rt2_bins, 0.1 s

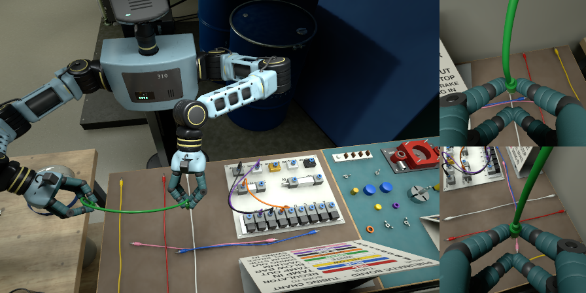R 559 -175 1161, 18 68 -71, 97 -26 0, 5, tips 19 -8 130, 19 13 132, -19 5 130, -19 -4 130. L 586 76 1164, 67 -14 -73, -21 -98 -1, 5, tips 18 9 130, 19 -12 130, -19 -4 130, -19 5 130. Base. Camera 859 98 1786, -56 11 -82, 16 99 3

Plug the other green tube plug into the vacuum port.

0 128 128 128 128 128 128 255 128 128 128 128 128 128 128 128 128 128 128 128 128 128 128 128 128 128 255 128 128 128 128 128 128 128 128 128 128 128 128 125 145 128
